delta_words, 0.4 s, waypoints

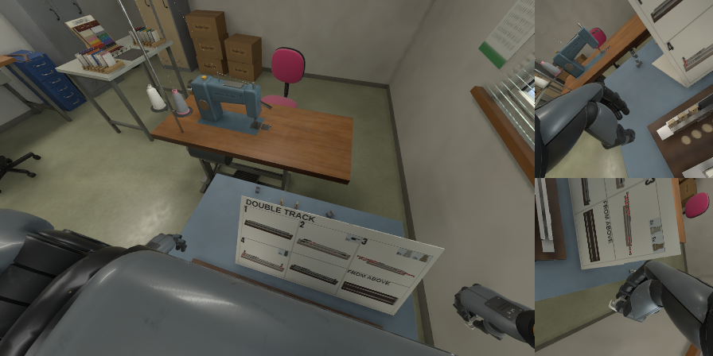R 489 541 -23, 41 88 -24, -29 37 88, 0, tips 17 36 123, 24 53 124, 6 52 124, -14 43 56. L -297 617 135, 0 100 -1, -30 0 -96, 29, tips 17 -24 124, 26 -70 125, 6 -70 125, -13 -40 67. Base. Camera 745, 0 81 59, 100 0 0

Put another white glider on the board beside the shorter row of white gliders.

R left 87 down 43 near 70 tipaway 9 cw 24 tipleft 10t501511496i499494497m500495497r500500500 L right 0 open 1t500501500i500500500m500500500r500500499 B500500500
